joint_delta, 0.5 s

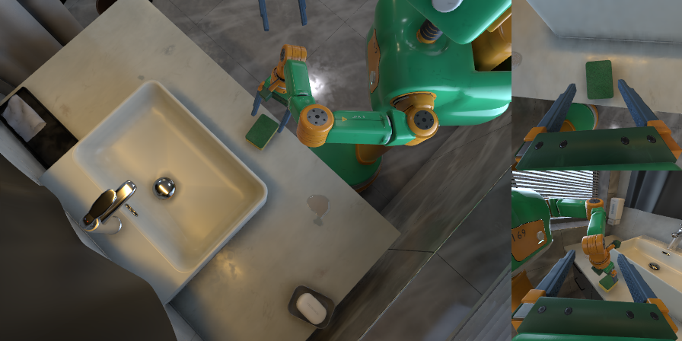R joints 49 48 -21 88 -44 90 -57, 347 -91 305, -14 97 -17, 99 14 -2, 80. L joints 94 6 -106 93 -103 97 142, 387 80 88, 26 40 -88, 82 -57 -2, 80. Torso joints 777. Camera 414 422 1109, 1 -19 -98, -100 1 -1

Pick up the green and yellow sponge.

R500500500499500500499500 L498491502492490489492500
